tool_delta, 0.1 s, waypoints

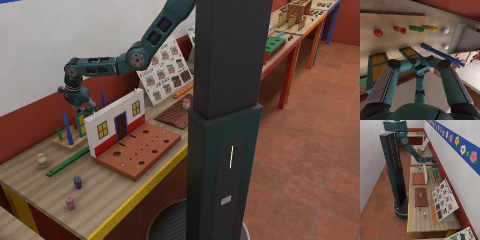R -398 654 1157, 26 83 49, 77 -49 40, 5, tips 0 -7 149, 6 4 150, -15 9 153. Base. Camera 774, 0 53 85, 100 0 0

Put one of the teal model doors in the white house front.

R504505491500500500499t500512493i482490487m525485483 B500500499
